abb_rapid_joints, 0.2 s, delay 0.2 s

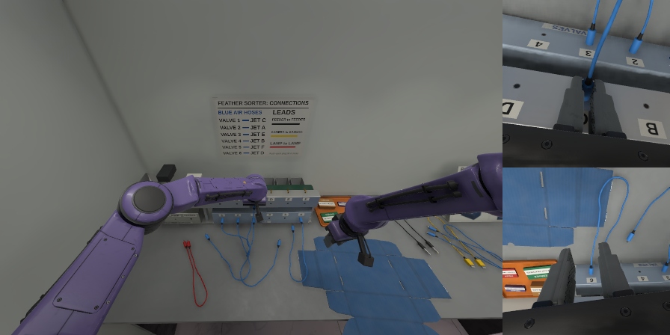R joints 158 12 -3 129 -16 -23 7, 425 -275 244, 17 3 -98, -18 98 0, 30. L joints 100 0 54 64 -68 -62 83, 632 -12 175, 37 0 -93, -1 100 0, 12. Torso joints 837. Base. Head 0 38. Camera 134 1 786, 79 0 -62, 0 -100 0
T_ROB_R: MoveAbsJ [158.4,12.3,-2.6,129.2,-15.7,-23.3,7.1], vmax, fine, tool0;
T_ROB_R: g_MoveTo 30.1;
T_ROB_L: MoveAbsJ [100.0,-0.4,53.8,63.9,-68.2,-61.7,83.4], vmax, fine, tool0;
T_ROB_L: g_MoveTo 12.5;
Set_torso [836.6];
Set_base [0.0,0.0,0.0];
Set_head [0.0,38.1];

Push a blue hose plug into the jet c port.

T_ROB_R: MoveAbsJ [157.9,12.5,-2.6,128.6,-15.7,-23.5,7.1], vmax, fine, tool0;
T_ROB_L: MoveAbsJ [99.3,-0.9,53.8,62.1,-68.5,-61.3,82.4], vmax, fine, tool0;
T_ROB_L: g_MoveTo 0.3;
Set_base [0.2,0.0,0.0];
